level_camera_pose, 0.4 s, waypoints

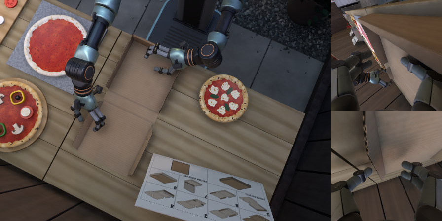R -291 1054 120, -6 75 -66, 87 -29 -41, 62, tips 0 -40 139, 12 39 140, -12 39 140. L -56 1042 356, -89 45 6, 38 80 -47, 60, tips 0 38 139, 12 -39 140, -12 -39 140. Base. Camera 1086, 0 99 16, 100 0 0
R427764280494575434587471459062t500500500i500500500m500500500 L486760339411545506538580453060t500500500i500500500m500500500 B500500500

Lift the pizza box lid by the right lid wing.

R426765280497574433585467460053t500505493i500495493m500495493 L486761339411546506538580453064t500503501
